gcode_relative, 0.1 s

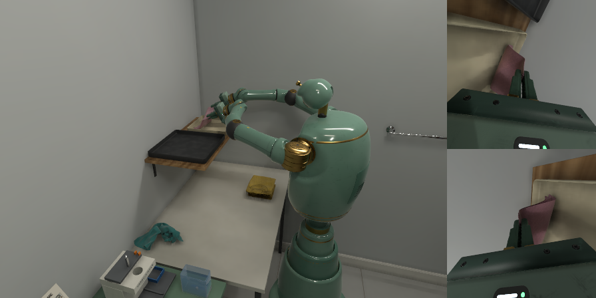R 768 -75 495, 84 38 -39, -27 -34 -90, 3. L 709 31 472, 91 22 -36, 28 33 90, 4. Base. Camera -374 1177 1010, 59 -69 -43, -77 -64 -3

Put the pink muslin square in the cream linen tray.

T1 G91 G1 X-2.9 Y-1.9 Z-1.0 A-0.1 B0.6 C-0.2 S4.7
T2 G91 G1 X-2.3 Y-1.1 Z-0.7 A-0.3 B0.8 C-0.2 S5.1
